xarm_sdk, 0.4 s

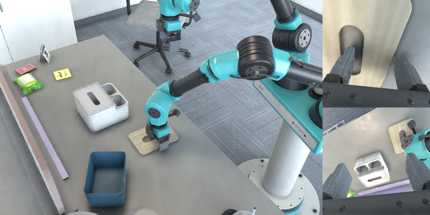R 612 -200 1109, 0 0 -100, 0 100 0, 94. L 719 -27 770, 0 0 -100, -19 98 0, 69. Camera 1012 817 1777, -25 -69 -68, -94 34 0
right.set_servo_cartesian([612.4, -199.9, 1109.4, 180.0, 0.0, -180.0])
right.set_gripper_position(850)
left.set_servo_cartesian([718.8, -26.8, 769.9, -179.9, -0.1, -168.8])
left.set_gripper_position(625)

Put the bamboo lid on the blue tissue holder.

left.set_servo_cartesian([719.1, -26.1, 764.6, -179.8, 0.0, -168.8])
